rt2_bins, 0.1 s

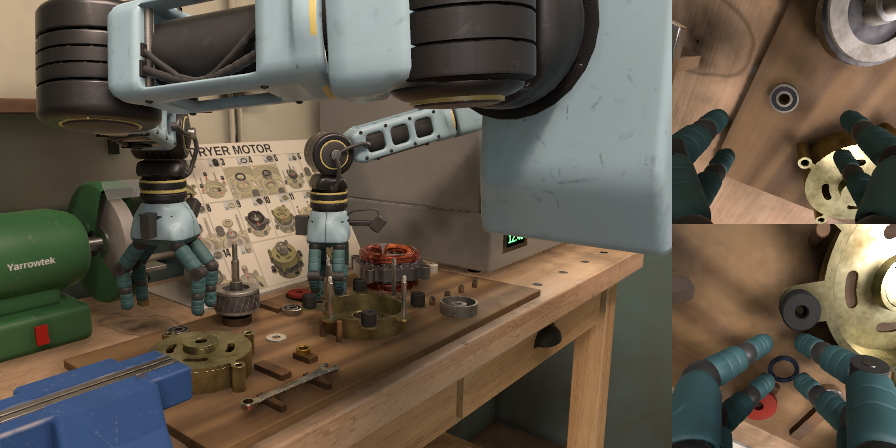R 505 -106 39, 0 0 -100, -59 81 0, 16, tips 19 -16 131, 19 16 131, -19 16 131, -19 -16 131. L 559 153 75, 0 0 -100, -88 -48 0, 87, tips 18 52 131, 19 -51 131, -19 -51 131, -19 51 131. Base. Camera -135 573 318, 67 -72 -18, -74 -68 0

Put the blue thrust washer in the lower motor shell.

0 128 128 126 128 128 128 217 128 128 128 128 128 128 128 128 128 128 128 128 128 128 128 128 128 128 56 128 128 128 128 128 128 128 128 128 128 128 128 128 128 128
